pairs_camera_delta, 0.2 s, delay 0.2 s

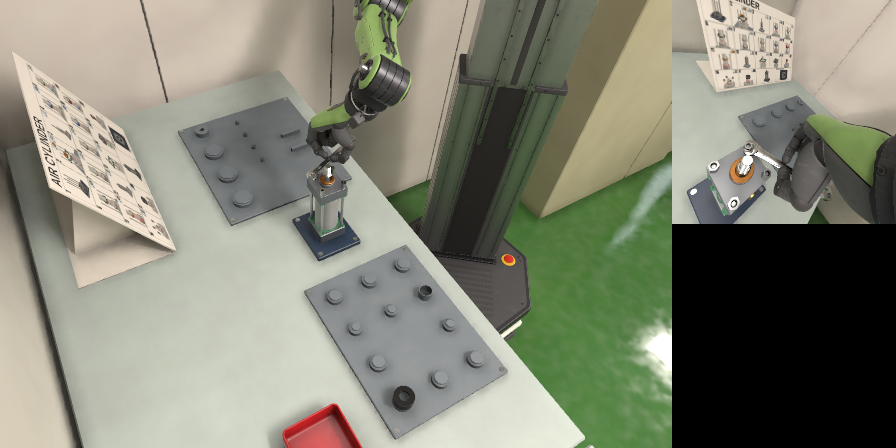R -13 -126 1055, 0 74 67, -82 -39 43, 0, tips 17 35 107, 19 56 108, 7 45 65, -10 42 58. Base. Camera 881, 3 -64 -77

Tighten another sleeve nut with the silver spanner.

position x=-3 y=-4 z=-1 rotation rx=+3.1 ry=-2.7 rz=-4.3 grip=-1 thumb thumb_x=+0 thumb_y=+4 thumb_z=-2 index index_x=+0 index_y=-3 index_z=-2 middle middle_x=+0 middle_y=+0 middle_z=+0 ring ring_x=+0 ring_y=-1 ring_z=+1 | base forward=+0 left=+0 turn_left=+0.0
